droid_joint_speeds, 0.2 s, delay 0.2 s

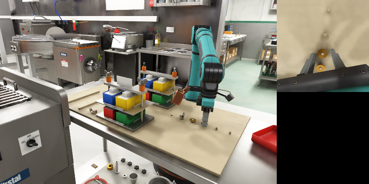R joints -10 7 99 0 73 97, 712 112 37, 0 0 -100, 100 5 0, 44. Base. Camera 1561 106 465, -88 -32 -34, -35 94 1

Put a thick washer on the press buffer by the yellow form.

[0.00, 0.00, -0.01, 0.00, 0.01, 0.00, 0.96, 0.000, 0.000, 0.00]
